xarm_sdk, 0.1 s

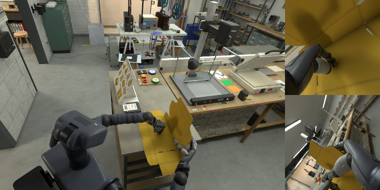R 587 -236 1047, 54 82 19, 83 -56 4, 96, tips 15 -12 123, 20 97 126, 4 106 125, -13 107 122, -28 103 103. L 639 -29 877, 1 0 -100, -87 49 -1, 0, tips 14 -48 122, 22 -49 125, 7 -49 125, -12 -51 122, -27 -53 110. Base. Camera -61 -377 1860, 61 48 -63, 66 -75 8
right.set_servo_cartesian([586.8, -235.6, 1047.1, 12.2, -78.6, -135.8])
right.set_gripper_position(850)
right.move_thumb(15.1, -12.1, 122.9)
right.move_index(20.4, 97.2, 126.1)
right.move_middle(4.2, 106.2, 125.1)
right.move_ring(-12.8, 106.8, 121.8)
right.move_little(-28.0, 103.4, 102.8)
left.set_servo_cartesian([639.1, -29.2, 876.7, -179.6, 0.1, -119.1])
left.set_gripper_position(0)
left.move_thumb(14.2, -47.8, 121.6)
left.move_index(21.7, -48.6, 124.8)
left.move_middle(6.7, -49.4, 124.6)
left.move_ring(-12.5, -51.0, 121.8)
left.move_little(-27.2, -52.7, 109.6)
base.move(0.0, 0.0, 0.0)

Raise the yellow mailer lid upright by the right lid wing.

right.set_servo_cartesian([587.5, -235.8, 1046.5, 12.1, -78.7, -135.7])
right.move_thumb(15.0, -12.0, 122.6)
right.move_index(19.9, 94.6, 126.6)
right.move_middle(4.2, 106.5, 125.0)
right.move_ring(-12.7, 106.8, 121.9)
right.move_little(-28.3, 104.9, 102.4)
left.set_servo_cartesian([639.1, -29.0, 872.6, -179.9, 0.1, -119.1])
left.set_gripper_position(1)
left.move_thumb(21.5, -81.6, 98.6)
left.move_index(18.6, -27.4, 112.5)
left.move_middle(5.1, -38.8, 119.0)
left.move_ring(-12.5, -50.9, 121.8)
left.move_little(-27.1, -52.7, 109.6)
